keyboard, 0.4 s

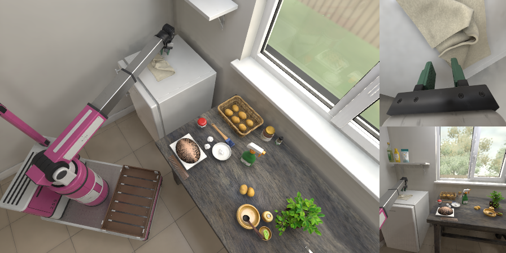R -190 1115 1290, -24 97 -5, -95 -25 -21, 36. Camera 1200, 0 87 50, 100 0 0

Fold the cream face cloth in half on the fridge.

> a1 r1 w3
